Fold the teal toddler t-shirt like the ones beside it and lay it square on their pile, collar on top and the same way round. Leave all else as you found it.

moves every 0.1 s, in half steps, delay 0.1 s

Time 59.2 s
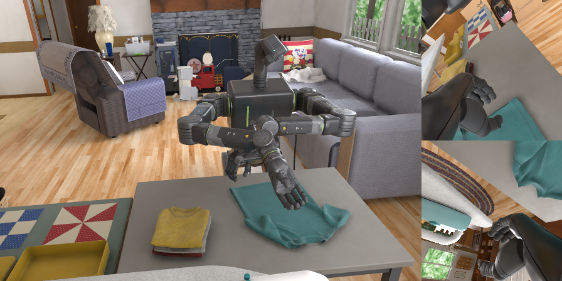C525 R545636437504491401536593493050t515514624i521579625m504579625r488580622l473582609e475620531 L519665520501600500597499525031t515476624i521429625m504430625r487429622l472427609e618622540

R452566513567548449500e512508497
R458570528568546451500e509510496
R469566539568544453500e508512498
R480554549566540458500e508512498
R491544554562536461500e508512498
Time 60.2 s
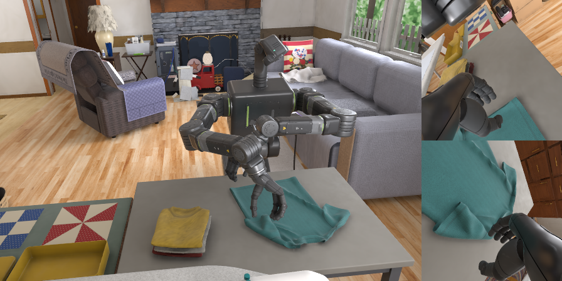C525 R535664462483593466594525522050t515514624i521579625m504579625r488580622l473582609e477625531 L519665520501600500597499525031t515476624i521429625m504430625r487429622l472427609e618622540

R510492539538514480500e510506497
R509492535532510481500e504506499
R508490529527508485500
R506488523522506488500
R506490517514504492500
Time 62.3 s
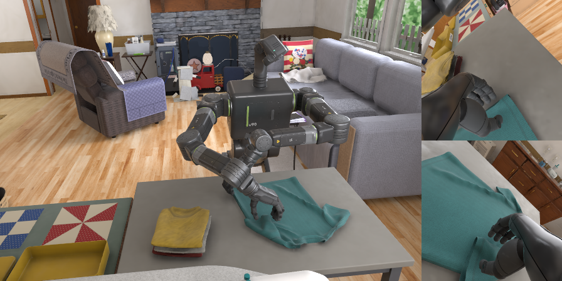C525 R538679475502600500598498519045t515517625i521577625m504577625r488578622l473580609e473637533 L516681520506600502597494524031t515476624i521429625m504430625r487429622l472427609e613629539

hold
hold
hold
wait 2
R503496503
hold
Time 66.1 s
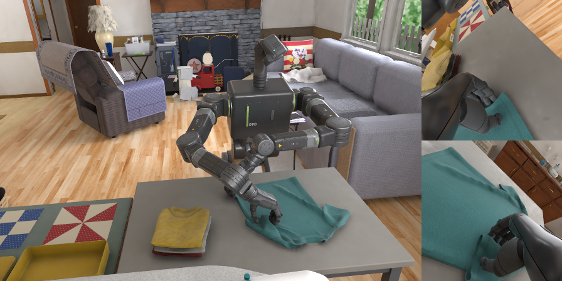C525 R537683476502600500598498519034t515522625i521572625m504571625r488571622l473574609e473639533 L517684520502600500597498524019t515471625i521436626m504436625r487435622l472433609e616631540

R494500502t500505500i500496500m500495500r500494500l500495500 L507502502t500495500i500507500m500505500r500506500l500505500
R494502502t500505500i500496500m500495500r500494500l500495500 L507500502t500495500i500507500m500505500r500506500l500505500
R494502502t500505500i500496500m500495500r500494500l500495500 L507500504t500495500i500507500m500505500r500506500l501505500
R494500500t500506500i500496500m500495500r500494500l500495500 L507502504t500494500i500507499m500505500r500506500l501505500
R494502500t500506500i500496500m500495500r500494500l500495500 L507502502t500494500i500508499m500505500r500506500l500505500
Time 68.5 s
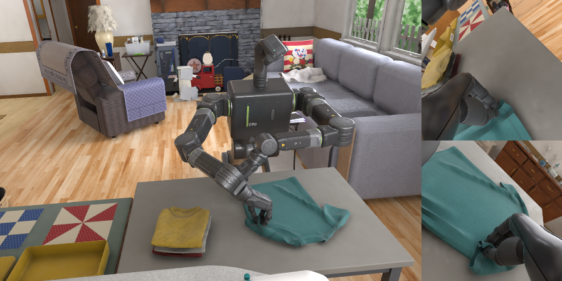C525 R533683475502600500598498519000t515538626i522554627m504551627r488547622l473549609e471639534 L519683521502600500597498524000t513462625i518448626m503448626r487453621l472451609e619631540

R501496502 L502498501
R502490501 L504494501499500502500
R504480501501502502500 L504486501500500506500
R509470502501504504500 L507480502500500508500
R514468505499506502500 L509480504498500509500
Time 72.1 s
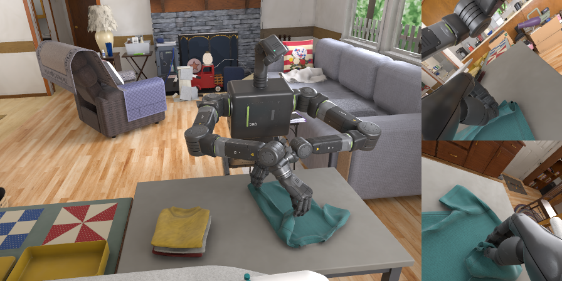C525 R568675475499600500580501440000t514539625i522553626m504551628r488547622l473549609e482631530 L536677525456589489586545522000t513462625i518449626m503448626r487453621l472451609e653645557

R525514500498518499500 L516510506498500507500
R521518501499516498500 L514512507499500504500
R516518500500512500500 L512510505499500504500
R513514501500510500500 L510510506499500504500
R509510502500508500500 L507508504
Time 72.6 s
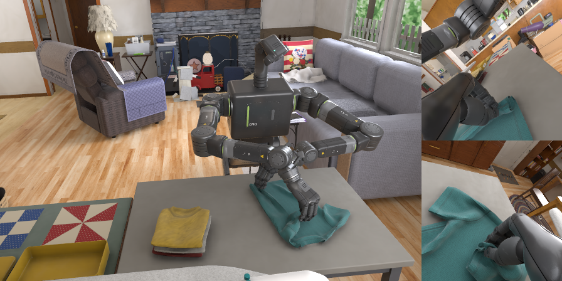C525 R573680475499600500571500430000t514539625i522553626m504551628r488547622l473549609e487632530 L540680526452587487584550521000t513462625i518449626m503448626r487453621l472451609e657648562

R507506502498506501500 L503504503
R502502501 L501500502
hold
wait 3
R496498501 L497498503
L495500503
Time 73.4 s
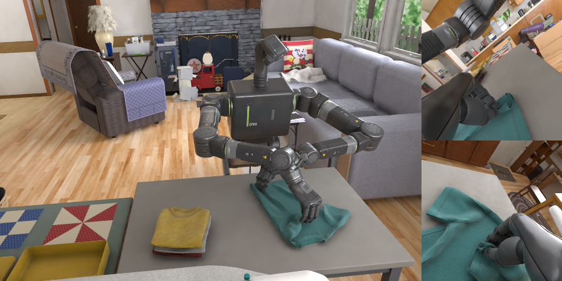C525 R574681474499600499569500428000t514539625i522553626m504551628r488547622l473549609e488632530 L541681526452587487584550521000t513462625i518449626m503448626r487453621l472451609e658648562

hold
hold
hold
R496498499502500499500t503522491i498489495m501492495r499502500l499502500 Lt504478492i502513495m501505497r500498501l500498500
R493498496501500498500t502507496i498500498m500503497r499511501l498510501 Lt503491496i503503498m501497498r500491501l499493501
Rt501491499i499512500m500514500r500515501l499517501 Lt502506499i502489501m501488500r500485501l499484501
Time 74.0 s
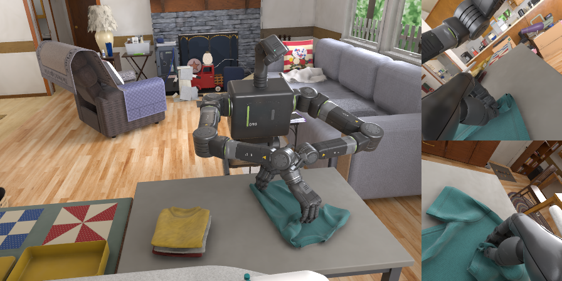C525 R574681474499600500569501428000t514539625i522553626m504552627r487548622l472550609e488633530 L540681526452587487584550521000t513462625i519449625m504448626r487452622l472450609e658648562

Rt501485500i499513500m500515499r500516500l500520500 Lt501511499i501484500m500488500r500484500l500483500
Rt501483500i500515499m500513499r501509499l501513499 Lt501512500i501483499m500489501
Rt500491500i500507499r500509499l501506499 Lt500507500i501491499m500495500r500494499
Rt500497500i500503500l501502499 Li500498500
Li500501500l501499500
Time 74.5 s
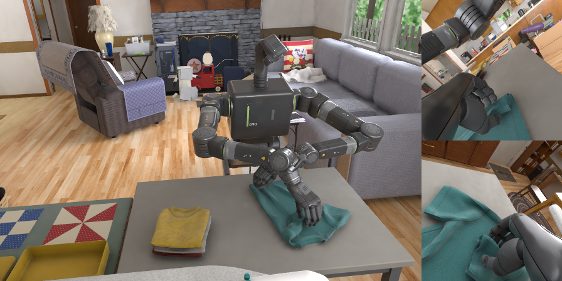C525 R573681474500600500569500428031t515524624i521570625m504570625r487568621l472571609e487633530 L540681526452587487584550521025t515473624i521432625m504433626r487434621l472432610e658648562

Rr500501500
Ri500499500m500499500
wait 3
R501494502 L501496502499500498500
R502492501 L503496503500500494500
R502488499 L507496504503500487500
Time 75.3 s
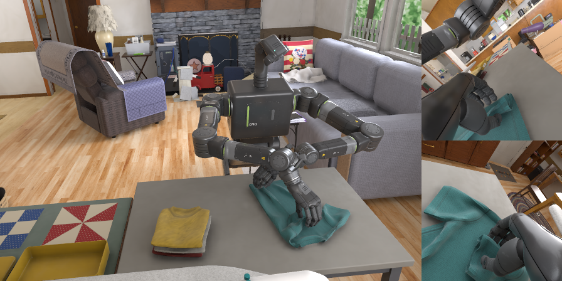C525 R574681474500600500569500428030t515524624i521569625m504569625r487570621l473572609e488632530 L541681526453587487584549521024t515473624i521433625m504433625r487433621l473431610e658647562

R502484499 L509496504506502482500
R500476500 L516496506507502478500
R501470502500498500500 L520494507506500474500
R496464501500494500500 L527492509506500469500
R492458500500492500500 L532490510506500469500
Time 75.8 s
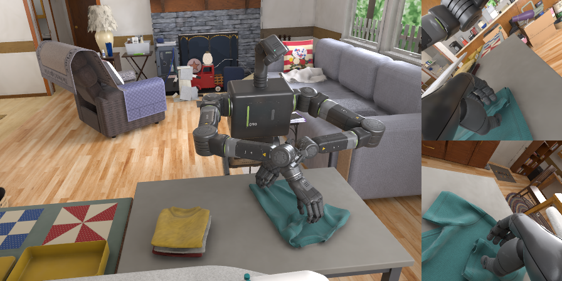C525 R574675473500600500570500429030t515524624i521569625m504569625r487570621l473572609e488630529 L546680528471595492592530523025t515473624i521433625m504433625r487433621l473431610e657639559

R486454502500488500500 L536490511507500471500
R482458503500486500500e488480501 L536490511506500476500
R476462504500484500500 L538482511505498480500
R473466507500484500500 L539476508504494484500
R468470511500482500500 L539470508503492489500e516466512
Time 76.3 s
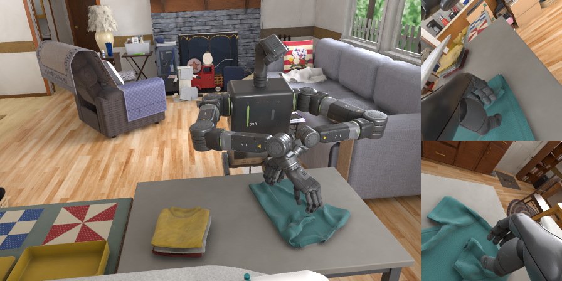C525 R570665473500600500578500438030t515524624i521569625m504569625r487570621l473572609e484625530 L557677530493600498596507525025t515473624i521433625m504433625r487433621l473431610e659630559

R464472513500482500500 L539466506504490491500
R460476514502484499500 L540468502502490493500
R460480514502484499500 L541472500501490496500
R462482514500482500500 L542474495501490496500
R461484518500482500500 L542474493501490498500
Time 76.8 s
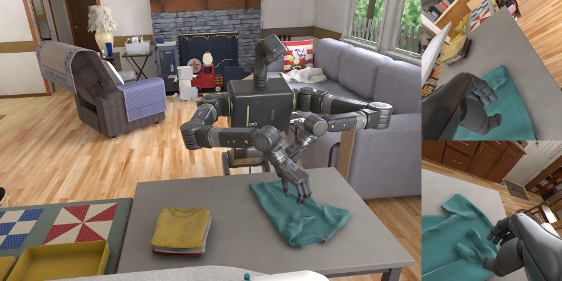C525 R560659476500600500587500451030t515524624i521569625m504569625r487570621l473572609e475625531 L569670531499600499594501534025t515473624i521433625m504433625r487433621l473431610e666624565

R462484522500484500500 L544478493501490498500
R461486525500484500500 L546480492499490498500
R461486525500484500500 L546480492500490500500
R461490527502486499500e468498511 L543480491500490500500
R465492526502488499500 L539484490500490500500
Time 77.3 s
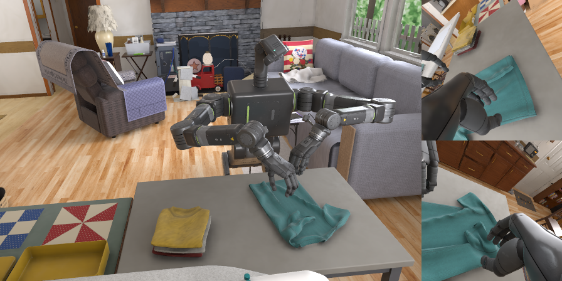C525 R550655482500600500594500465030t515524624i521569625m504569625r487570621l473572609e465625534 L581664528500600500590500543025t515473624i521433625m504433625r487433621l473431610e673622574

R471494522500490500500 L533488491500492500500
R478496518500492500500 L525492493e510496516
R485496512500494500500 L515494496498496501500e507494513
hold
L501498502500500500500
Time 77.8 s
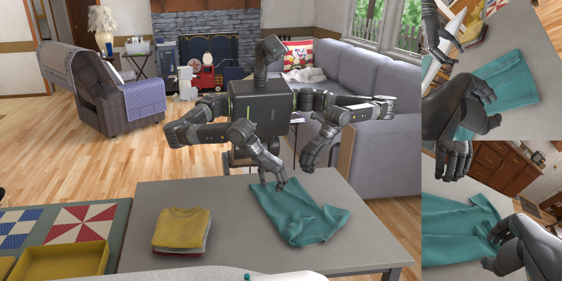C525 R544654487500600500596500473030t515524624i521569625m504569625r487570621l473572609e460626537 L588662526500600499587501548025t515473624i521433625m504433625r487433621l473431610e676621578

hold
hold
R501498510500498500500t500501500r500498500l500499500 L505496495500498500500t500503500i500497500m500497500r500497500l500497500
R505498519500494500500t500505499i500497500m500499500 L513496486500494500500t500505500i500495500m500495500r500495500l500495500
R508500531500490500500t500502500i500499500 L523498476500490500500i500496500m500496500
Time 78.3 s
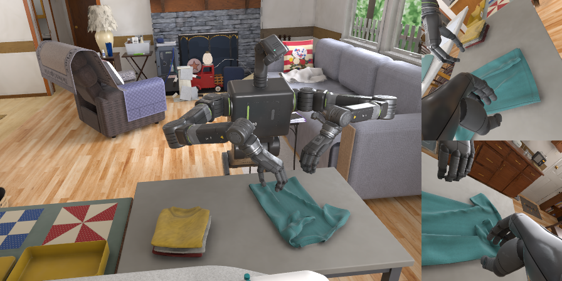C525 R544654488500600500597500474030t515524624i521569625m504569625r487569621l473571609e460626537 L589662525500600500587501549028t515475624i521432625m504432625r487431621l473429610e676622578

R513502542500486500500t500505499i500497499m500499500 L530500463500488500500
R516504554500482500500t500499500i500501500 L537500453500486500500
R519506563500478500500i500501500 L540498446499482498500
R522508569502478499500 L541500444499480498500
R522510569502478499500e500506500 L539500444500482500500
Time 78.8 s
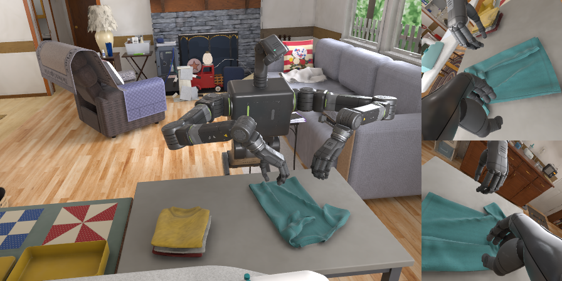C525 R549656501500600500599500490026t515527624i521568625m504568625r487568621l473571609e459629537 L598662513500600500580500561034t515478624i521429625m504429625r487428621l473426610e676622578

R522510569500478500500 L536502447500482500500e496496493
R521510565500482500500 L527500454500482500500
R523512564500484500500 L519500456498484499500
R529514563500484500500 L512502460498486499500
R545516561501484502500 L509506463498484501500
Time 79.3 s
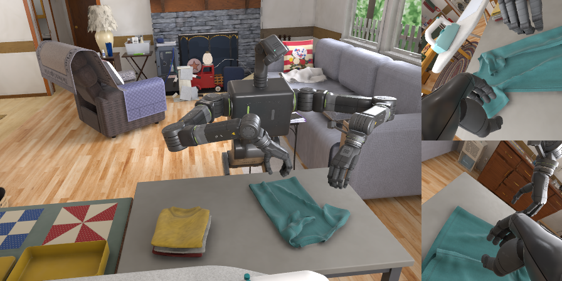C525 R555660518500600500600500507027t515526624i521568625m504568625r487568621l473571609e460630537 L607663499500600500569500572034t515478624i521429625m504429625r487428621l473426610e674622575

R558516557501486502500 L507510463498484501500
R570516554501486502500e560502478 L507514463496484501500
R575518549501486502500e569502478 L504516466496486501500
R570522540500490500500e566506483 L501518473497488503500
R558526532500492500500 L501522479497490503500
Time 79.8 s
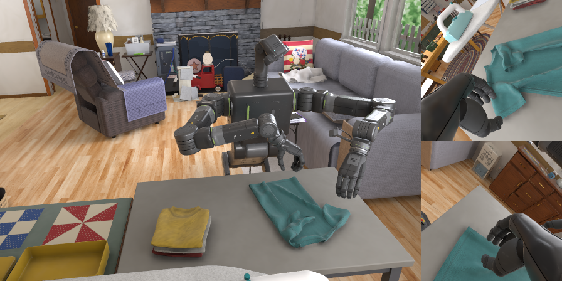C525 R573665533498600500598502521027t515526624i521568625m504568625r487568621l473571609e476632531 L609667489499600498558502581034t515478624i521429625m504429625r487428621l473426610e671624571

R539528521500494500500 L499524488496492501500
R520534513 L497526495
R506538507 L498530499
R499540504 L498532501
R498532501 L498526501
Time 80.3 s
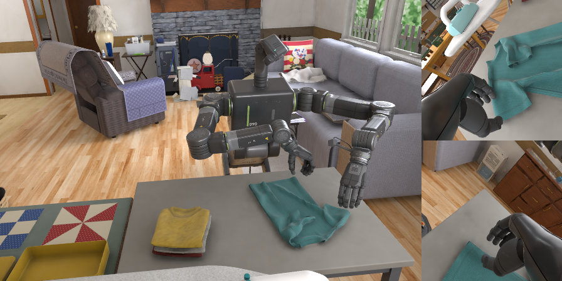C525 R580675537497600500597503524027t515526624i521568625m504568625r487568621l473571609e482637531 L609675486497600497554504584034t515478624i521429625m504429625r487428621l473426610e670628570

R498522501 L499518502
L499508502
R497502503
hold
R499498502
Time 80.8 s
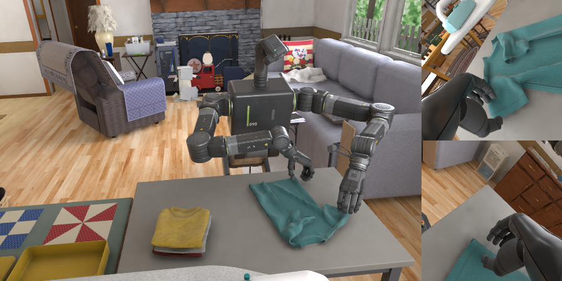C525 R580679536497600500597503524027t515526624i521568625m504568625r487568621l473571609e482639531 L609679486497600496554504584034t515478624i521429625m504429625r487428621l473426610e670629571

L499498502
R498502501 L495504503
R498508501499500498500 L491510504501500498500e497496495
R498512501499498496500 L489512505
R496512501 L490508503501500498500
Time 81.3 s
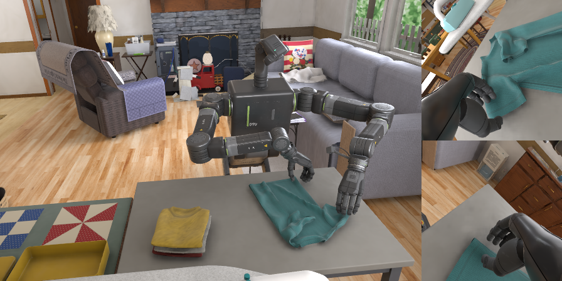C525 R580681536499600500597501524027t515526624i521568625m504568625r487568621l473571609e481640532 L608681486499600497554503584034t515478624i521429625m504429625r487428621l473426610e670628570

hold
R499500502 L497500503
hold
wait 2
R498502501499502498500 L498500501
R498506501 L498502501501500502500
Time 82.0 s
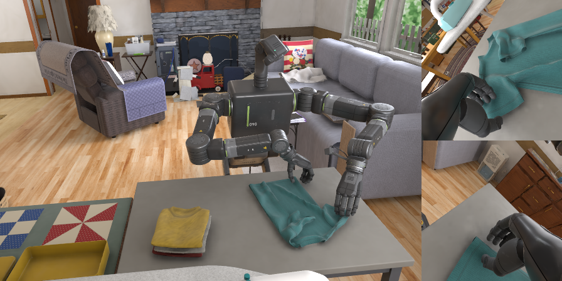C525 R580682536499600500597501525027t515526624i521568625m504568625r487568621l473571609e481641532 L607682487499600498554502584034t515478624i521429625m504429625r487428621l473426610e669629569

R497506503 L498504501
R499504502 L498504501
R499504502 L499504502
R498506501 L499504502
R498498501 L498498501
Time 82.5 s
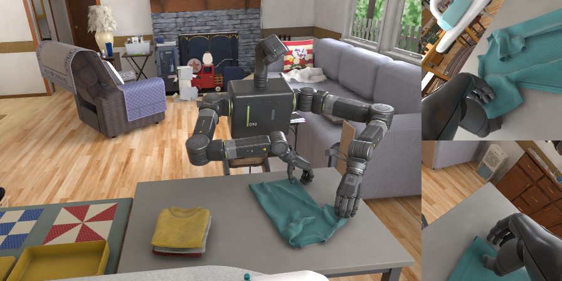C525 R580684536500600500597500524027t515526624i521568625m504568625r487568621l473571609e480642532 L607684486498600498554503584034t515478624i521429625m504429625r487428621l473426610e669630569

hold
Rt500500501 L499498502
hold
hold
hold
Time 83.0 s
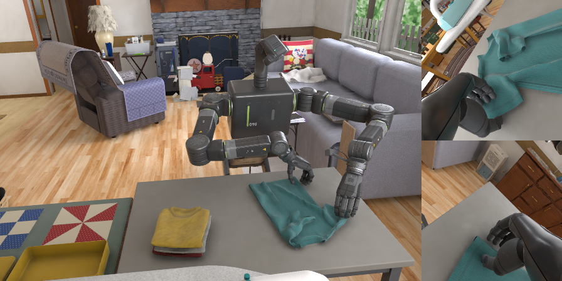C525 R580683536500600500597501524027t515526625i521568625m504568625r487568621l473571609e481642532 L607683487498600498554503584034t515478624i521429625m504429625r487428621l473426610e669630569

hold
Rt500499500
L498500501
R497502503 L498502501
hold
R498502501 L499502502
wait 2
Rt500501500m500499500l500499500 Lt501499500
R496502501t500505500i500496500m500495500r500496500l500495500 L498504501t501495500i500504500m500505500r500504500l500504500
R494502500 L496504499
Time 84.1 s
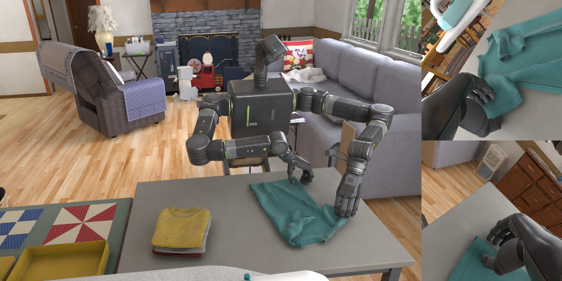C525 R580684536499600500597501524026t515526624i521568625m504567625r487568621l472570609e480642532 L607684486498600498554503584033t515478624i521429625m504429625r487428621l473426610e669630569

R492502500t500505500i500496500m500495500r500496500l500495500 L495504497i500505500m500505500r500504500l500504500
R492502500t500505500i500496500m500495500r500496500l500495500 L495504495t500496500i500504500m500504500r500504500l500505500
R492502500t500505500i500496500m500495500r500496500l500495500 L495504495i500504500m500504500r500504500l500505500
R492502500t500505500i500496500m500495500r500496500l500495500 L495504497t500496500i500504500m500504500r500504500l500506500
R492502500t500505500i500496500m500495500r500496500l500495500 L495504497t500496500i500504500m500504500r500504500l500506500
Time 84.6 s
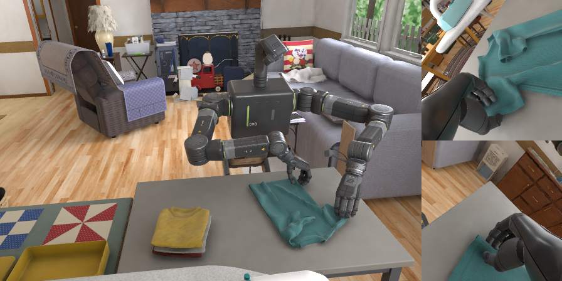C525 R579684536500600499597501524011t515534625i521561625m504559625r487561621l472562609e479642532 L606684485498600498554503584020t515472624i521437625m504438625r487435621l472434610e668630568

R492502500t500505500i500495500m500495500r500495500l500495500 L495504497t500495500i500504500m500504500r500504500l500506500
R494502500t500505500i500495500m500495500r500495500l500495500 L495504497t500495500i500504500m500504501r500504500l500506500
Rt500505500i500495500m500495500r500495500l500495500 L495504497t500495500i500504501m500504501r500504500l500506500
R496502501t500506500i500494500m500494500r500495500l500495500 L495504497t500494500i500504500m500504500r500504500l500506500
R496504501t500505499i500493499m500493499r500495500l501495500 Lt500495500i500505500m500505500r500504500l500506499
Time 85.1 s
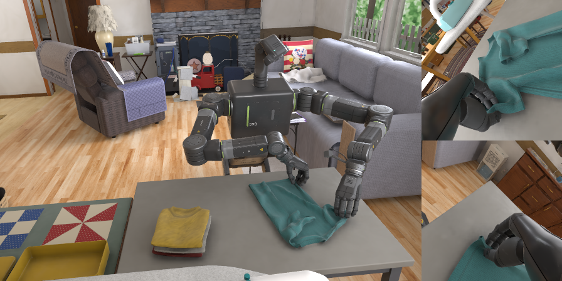C525 R578683536500600499597500524001t515539625i521556626m504553626r487554622l472554609e478642533 L605683484498600498554503584007t515467625i521444625m504444625r487442621l472444610e667630567

Rt500502499i500492498r500495500 L498504501t500494500i500505500m500504500r500504500l500506499
R496504501t500510497i499493498m501495497r500496500 Lt500493499i500505500m500505500r500504500
Rt501518494i499491496m501494496l500499500 Lt500492499i500506499m500505500r500504500
R496502501t502525491i498487495m501492496 Lt500495499i500506498m500505500r500504500
Rt502526490 Lt500489497m500502499r500505500
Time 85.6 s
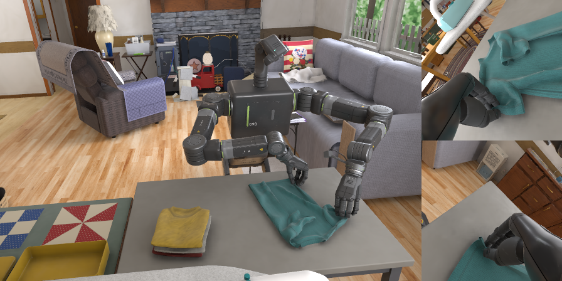C525 R577683536500600499597500524000t515539626i521553626m504552627r487548622l473549609e478642533 L605683483498600498554503584001t515465626i521448626m504449626r487448621l472451609e667630566

Lt501480494i499510497m500504498
Ri499486494 Lt502473490i498513495m501505497
R498504501m501491495
Lt503473490i498514495m501506497
Ri500485494
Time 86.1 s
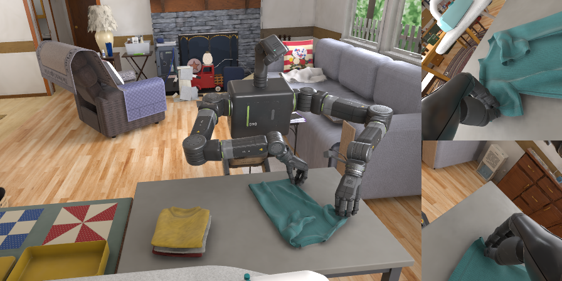C525 R577683536500600500597500524000t514539625i520554626m503551627r487547622l472549609e478643533 L605683483498600498554503584000t515463626i521449626m505450626r487453621l472451609e667630566

hold
R498502501 L499502502
R498500501 L499498502t502474490
R498498501 L497490503501502498500
R498494501 L496480501501504498500
R496490501501500496500 L494472500501504498500
R496488501 L492468500501506498500
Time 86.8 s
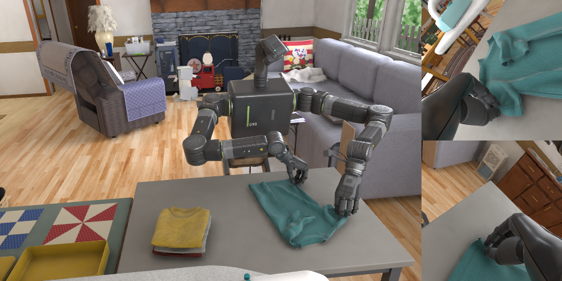C525 R577683535500600500597500524000t514540625i522553626m503551627r487547622l472549609e477642533 L605681483499600499556501583000t515463626i521449626m505449626r487453621l472451609e666628566

R496488501501500496500 L485466500501508498500
R496488501502500493500 L485466498500510500500
R494488500502500491500 L480468495500512500500
R492488500502500491500 L474468494500516500500
R489488499502500491500 L467468492500518500500
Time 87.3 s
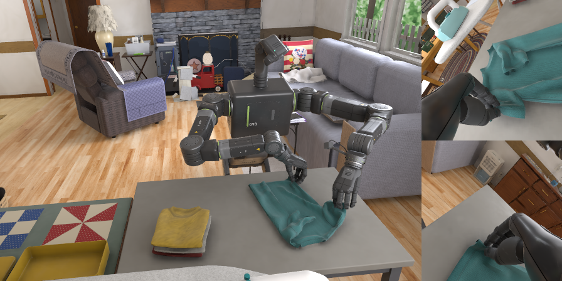C525 R577680535506600501597494524000t514540625i522553626m503551627r487547622l472549609e474643534 L601673482500600500563500578000t515463626i521449626m505449626r487453621l472451609e663626562

R487490499502500491500 L464472491500520500500
R487490499504500491500 L464478489500522500500
R485492500503500489500 L463482487500522500500
R487494499501500489500 L462488489500520500500e466494474
R487496499501500489500 L463494491500520500500
